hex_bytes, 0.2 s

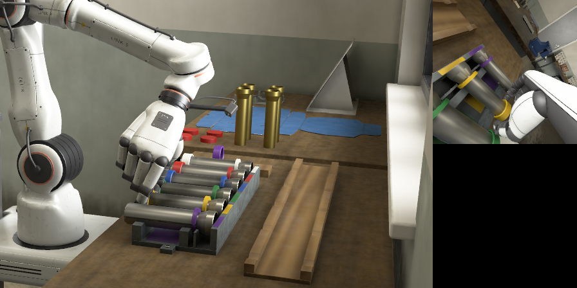R -120 448 1400, -25 96 16, -24 10 -97, 35, tips 21 27 176, 21 105 178, 9 63 96, -14 57 84, -31 59 76. Camera 495, 1 23 97, 100 -5 0

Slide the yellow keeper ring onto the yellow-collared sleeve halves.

800800800800800800BC08008008008008008008008008008028118258077EA80F
